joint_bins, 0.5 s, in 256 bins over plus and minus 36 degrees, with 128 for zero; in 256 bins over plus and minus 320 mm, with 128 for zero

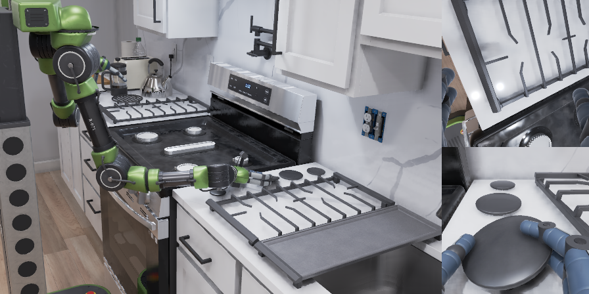R joints 29 9 87 70 -66 18, 687 -395 22, 96 -13 -24, -10 -99 12, 53, tips 0 -55 145, 12 14 146, -12 17 148. L joints 64 21 120 59 -100 124, 420 601 181, 43 15 -89, 86 -37 35, 126, tips 0 75 145, 12 -74 147, -12 -74 147. Torso joints 620. Base. Camera -272 -1754 725, 46 82 -34, 88 -48 3

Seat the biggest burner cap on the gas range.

131 128 141 140 120 151 93 128 128 128 128 122 128 128 128 128 129 128 128 129 128 128 255 128 128 128 128 128 128 128 128 128 128 128 128 128
